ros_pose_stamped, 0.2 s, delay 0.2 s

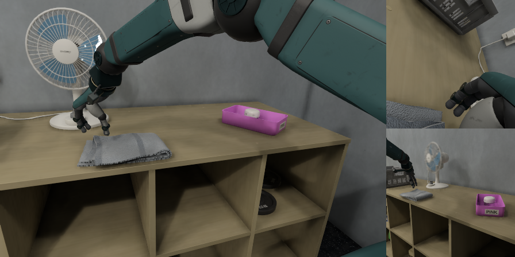R 728 361 743, 18 -19 -97, 67 74 -2, 60, tips 15 9 124, 22 85 125, 4 84 125. Camera 14 336 993, 88 -34 -34, -35 -94 4
pose: {position: {x: 0.7281, y: 0.3609, z: 0.7427}, orientation: {x: 0.356, y: 0.925, z: -0.056, w: 0.118}}
gripper: {position: 0.0604}
thumb: {thumb_x: 0.0147, thumb_y: 0.0092, thumb_z: 0.1244}
index: {index_x: 0.0216, index_y: 0.0848, index_z: 0.1255}
middle: {middle_x: 0.0036, middle_y: 0.0843, middle_z: 0.1252}

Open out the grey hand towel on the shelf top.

pose: {position: {x: 0.7298, y: 0.3624, z: 0.7202}, orientation: {x: 0.357, y: 0.925, z: -0.056, w: 0.120}}
gripper: {position: 0.0614}
thumb: {thumb_x: 0.0149, thumb_y: 0.0083, thumb_z: 0.1243}
index: {index_x: 0.0216, index_y: 0.0855, index_z: 0.1255}
middle: {middle_x: 0.0036, middle_y: 0.0849, middle_z: 0.1252}
